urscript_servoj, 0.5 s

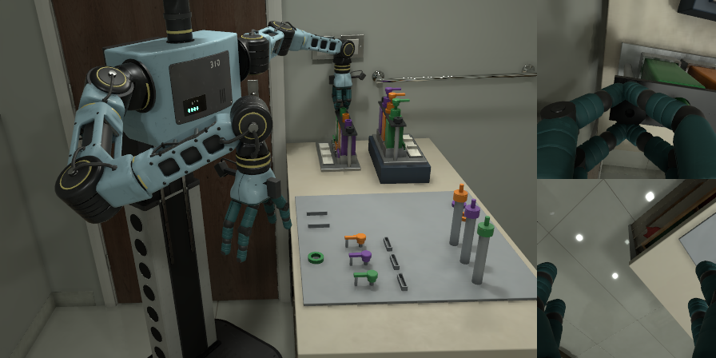R joints 56 45 -44 104 70 -114 -44, 470 -230 247, 0 0 -100, 0 100 0, 112, tips 19 -66 131, 19 66 131, -19 66 131, -19 -66 131. L joints 86 118 -108 50 106 -75 66, 39 778 158, 0 0 -100, 73 -69 0, 0, tips 20 3 129, 19 -7 130, -19 -3 128, -19 3 128. Torso joints 787. Base. Camera 983 -803 720, -58 69 -43, 78 63 -4
servoj([0.9689, 0.7812, -0.7700, 1.8211, 1.2242, -1.9870, -0.7748]) # right
rq_move(0) # right
set_thumb([0.019, -0.066, 0.131]) # right
set_index([0.019, 0.066, 0.131]) # right
set_middle([-0.019, 0.066, 0.131]) # right
set_ring([-0.019, -0.066, 0.131]) # right
servoj([1.5007, 2.0607, -1.8930, 0.8785, 1.8469, -1.3024, 1.1586]) # left
rq_move(255) # left
set_thumb([0.020, 0.003, 0.129]) # left
set_index([0.019, -0.007, 0.130]) # left
set_middle([-0.019, -0.003, 0.128]) # left
set_ring([-0.019, 0.003, 0.128]) # left
set_torso([0.787])
set_base([0.000, 0.000, 0.0000])

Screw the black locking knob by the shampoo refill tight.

servoj([0.9688, 0.7816, -0.7698, 1.8198, 1.2242, -1.9864, -0.7763]) # right
servoj([1.5110, 2.0637, -1.8886, 0.8859, 1.8342, -1.3063, 0.9602]) # left
set_thumb([0.019, -0.017, 0.117]) # left
set_index([0.019, 0.025, 0.107]) # left
set_middle([-0.019, 0.024, 0.108]) # left
set_ring([-0.019, -0.023, 0.109]) # left
set_base([0.000, 0.000, 0.0001])
